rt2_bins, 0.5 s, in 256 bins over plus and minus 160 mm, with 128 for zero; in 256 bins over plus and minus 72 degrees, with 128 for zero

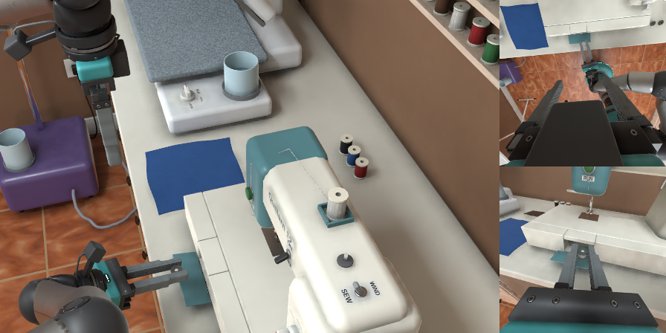R 421 170 79, 94 19 -28, 20 -98 0, 19. L 358 181 396, 0 0 -100, 0 -100 0, 80. Camera 362 -471 935, 21 69 -69, 96 -29 -1

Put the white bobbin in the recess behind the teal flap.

0 130 133 109 128 128 128 255 128 128 128 128 128 128 0
